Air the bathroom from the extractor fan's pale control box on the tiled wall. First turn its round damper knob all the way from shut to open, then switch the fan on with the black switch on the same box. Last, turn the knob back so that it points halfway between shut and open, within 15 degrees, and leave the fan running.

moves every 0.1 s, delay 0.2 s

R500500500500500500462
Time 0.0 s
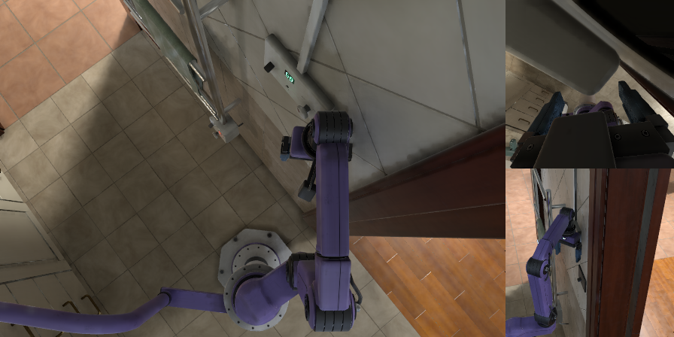C581 R524702289501600500599499487094e525663223

hold
R500500500500500499500
R499500500501499497500
R498500500502498496500
R498499501502497494500
R498499502502497493500
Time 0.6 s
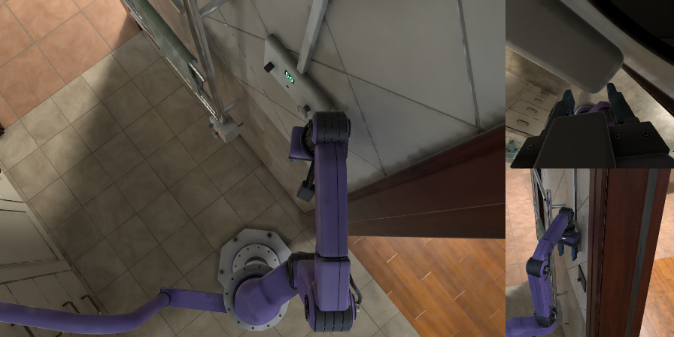C581 R524703289503600501599497488056e525663223

R497500502502497492500
R497500501502496490500
R496499502503496489500
R496499503504496489500
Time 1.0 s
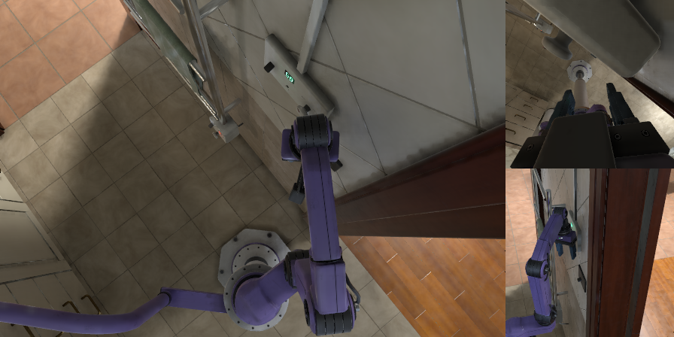C581 R523702290514599504599487492056e525664222

R496498503504495488500
R496498503504494486500
R496499503504494485500
R496499504504494485500
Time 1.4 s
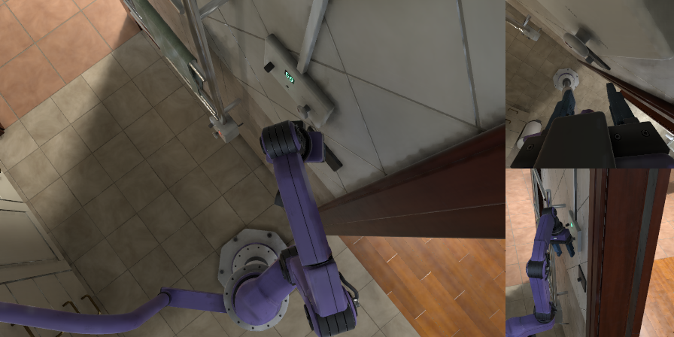C581 R522702291528595510596472497056e526664222

R496497504504494485500
R497497504504494485500
R497497505505494484500
R496497506505494484500
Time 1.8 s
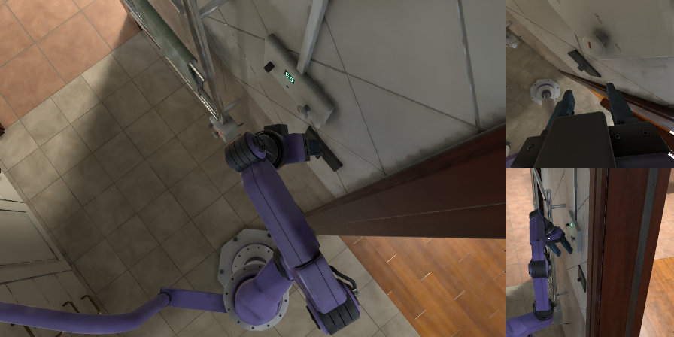C581 R520701293550584520585448504056e527665224

R496496506504494484500
R496496506504493484500
R496496506505493484500
R497496506505494484500
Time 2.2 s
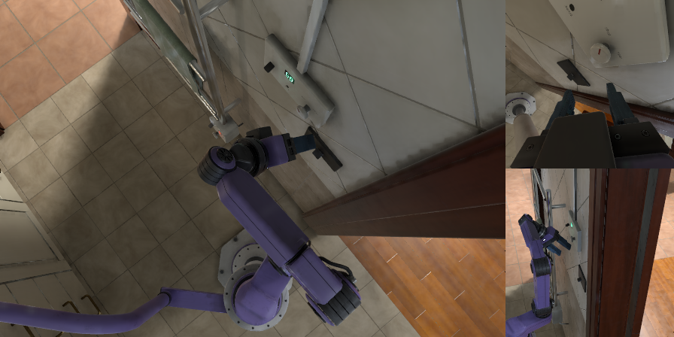C581 R518699295567568531569428507056e527665227

R497496507505494484500
R497497507504494484500
R498497507504494485500
R497496507504494486500
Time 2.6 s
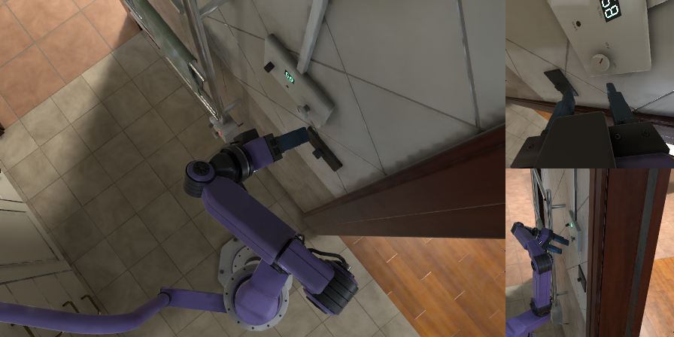C581 R516697298577546543549413507056e526665231

R498496506504495487500
R498496506504495487500
R498497506503495488500
R498497505503496489500
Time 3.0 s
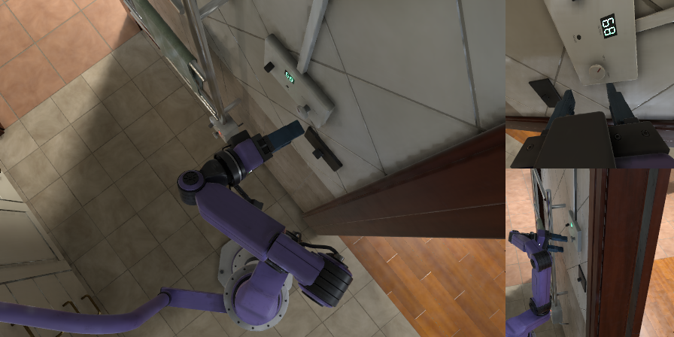C581 R515696301581526552528404504056e524664234

R498497504503496491500
R498498504502496492500
R499498504502497493500
R500498503502498494500
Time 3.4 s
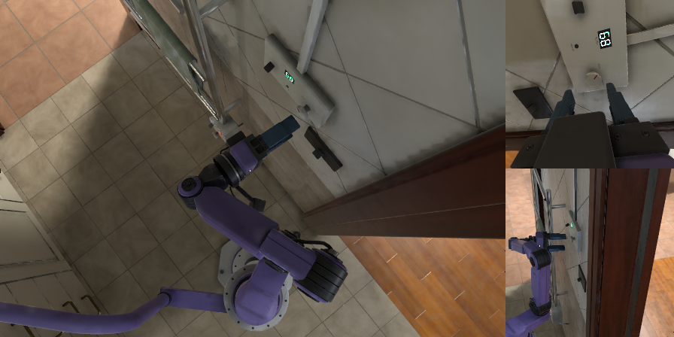C581 R514694303581510558512401501056e522664235

R500498502501499496500
R500499502501499497500
R500500501
hold
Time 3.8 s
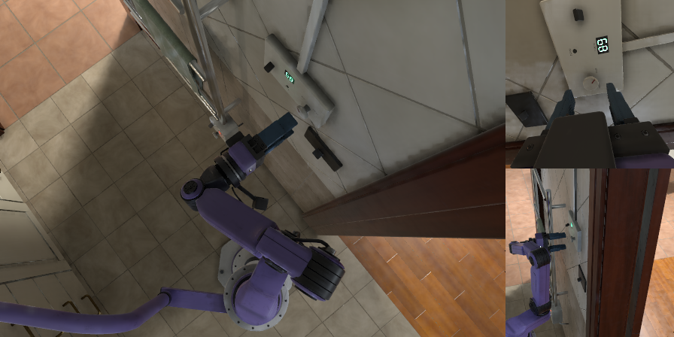C581 R514693305579500562502400498056e521664236

hold
R501500501
R503500503
R505499505
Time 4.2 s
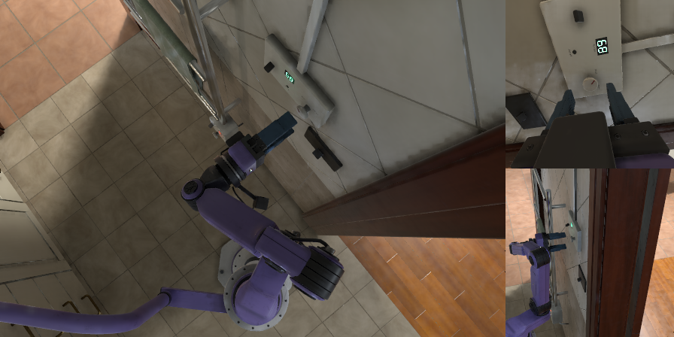C581 R514693305578499562500400498056e521664236

R507499506
R509500507
R509501508
R509500508
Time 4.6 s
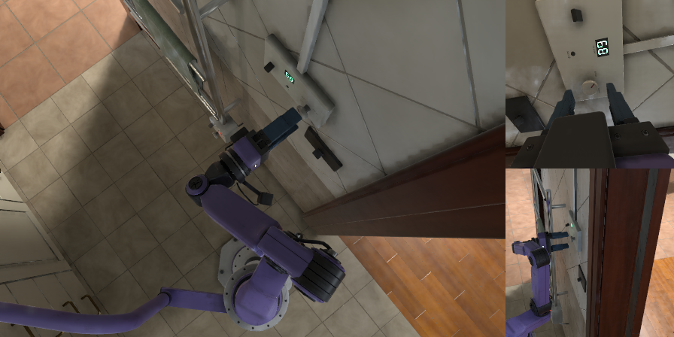C581 R516693307578499562500400498056e521664235

R508500507
R506500505
R504500503
hold
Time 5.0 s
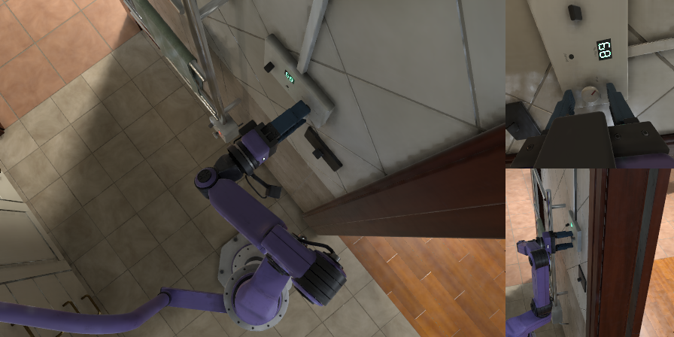C581 R520693311578499562500400498056e521664234

R500500501
hold
hold
R500500500500500500496
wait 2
R500500500500500500496
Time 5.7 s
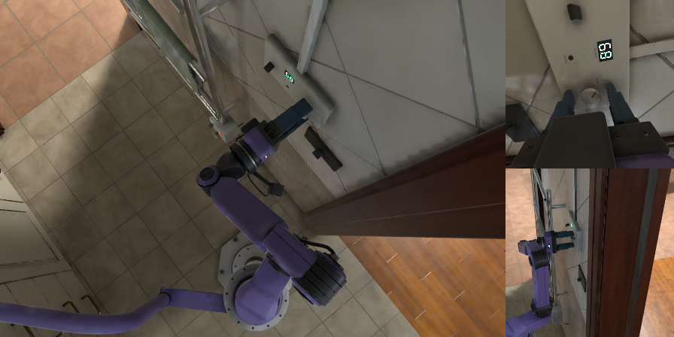C581 R521693311578499562500400498056e521663234

hold
R500500500500500500496
hold
R500500500500500500496
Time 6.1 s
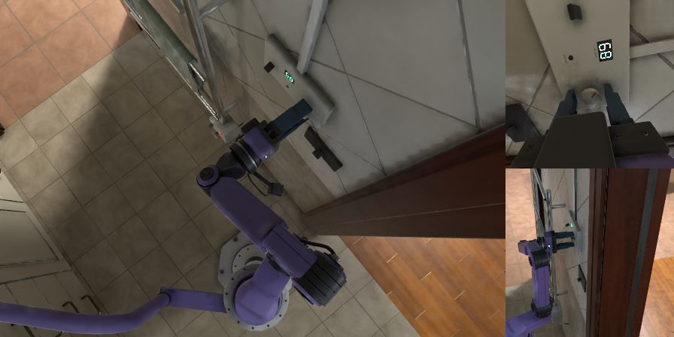C581 R521693311578499562500400498048e521663234

hold
R500500500500500500496
hold
R500500500500500500496
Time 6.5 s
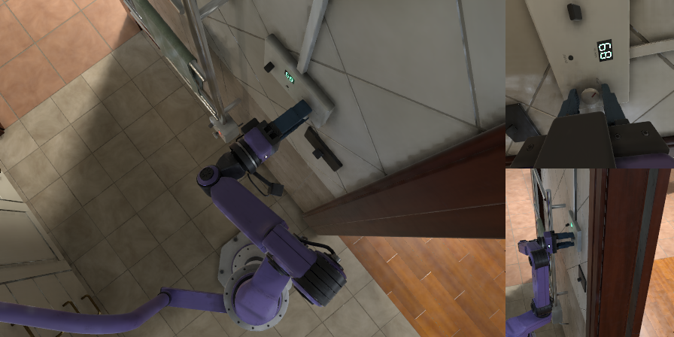C581 R521693311578499562500400498040e521663234

hold
R500500500500500500496
hold
R500500500499500500496
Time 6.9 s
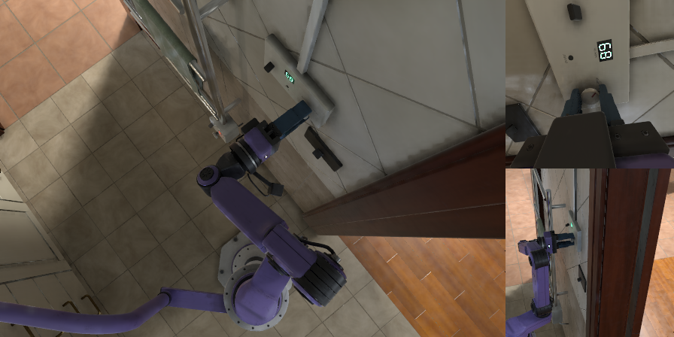C581 R521693311578499562500400498032e521663234

hold
R500500500500500500500
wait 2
R500500500501500501500
R500500500502500502500
R500500500504500503500
R499500500507500505500
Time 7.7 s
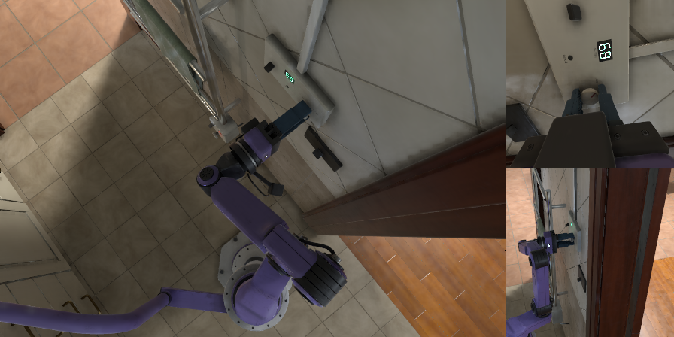C581 R521693311578499562500400498030e521663234

R499500500509500507500
R499500500510500508500
R499500500512500509500
R499500500513500510500
